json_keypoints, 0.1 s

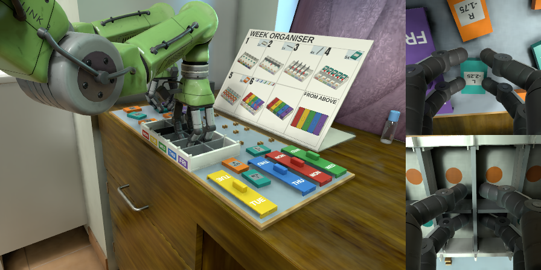R 446 -36 32, -1 -1 -100, 1 100 -1, 11, tips 18 -13 146, 18 14 146, -18 14 146, -18 -13 147. L 519 231 33, 0 1 -100, -99 13 0, 12, tips 19 14 146, 18 -14 146, -18 -16 147, -18 18 147. Base. Camera 81 -541 309, 57 73 -39, 80 -60 4
{"right": {"points": [446.5, -34.6, 152.2, 445.6, -51.1, 32.3, 445.8, -20.1, 32.1], "thumb": [18.3, -13.4, 146.2], "index": [18.4, 13.7, 146.1], "middle": [-18.4, 13.7, 146.2], "ring": [-18.4, -12.8, 146.7]}, "left": {"points": [518.9, 230.7, 152.8, 502.8, 233.5, 32.8, 534.4, 229.4, 32.7], "thumb": [18.5, 14.0, 146.1], "index": [18.4, -13.8, 146.5], "middle": [-18.4, -16.3, 147.2], "ring": [-18.4, 17.9, 147.3]}, "base": [0.0, 0.0, 0.000]}

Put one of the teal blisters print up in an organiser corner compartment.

{"right": {"points": [446.7, -34.5, 152.5, 445.8, -51.8, 32.6, 446.1, -19.0, 32.3], "thumb": [18.3, -14.6, 146.2], "index": [18.4, 15.0, 146.2], "middle": [-18.4, 15.0, 146.3], "ring": [-18.4, -14.5, 146.7]}, "left": {"points": [518.8, 230.9, 151.4, 502.2, 233.5, 31.5, 534.7, 229.3, 31.3], "thumb": [18.5, 14.4, 145.8], "index": [18.4, -14.2, 146.8], "middle": [-18.4, -7.7, 144.5], "ring": [-18.4, 5.2, 143.6]}, "base": [0.0, 0.1, 0.000]}
